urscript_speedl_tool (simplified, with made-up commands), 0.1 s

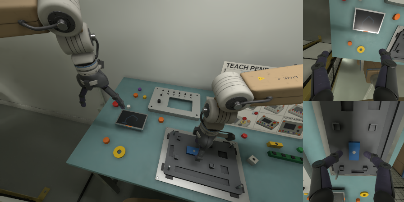R 184 513 230, 0 100 0, -27 0 -96, 54, tips 0 -36 146, 0 34 147. L -181 358 326, 0 100 0, 100 0 -7, 126, tips 0 75 146, 0 -74 147. Base. Camera 568, 0 72 69, 100 0 0

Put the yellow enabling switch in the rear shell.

right: speedl(in_tool([0.186, -0.090, -0.036, 0.01, -0.01, 0.87]), a=5)
right: rq_move(129)
right: set_thumb([0.000, 0.000, 0.000])
right: set_index([0.000, 0.000, 0.000])
left: speedl(in_tool([0.000, 0.000, 0.000, 0.00, 0.00, 0.00]), a=5)
left: rq_move(0)
left: set_thumb([0.000, 0.000, 0.000])
left: set_index([0.000, 0.000, 0.000])
set_base([0.000, 0.000, 0.00])
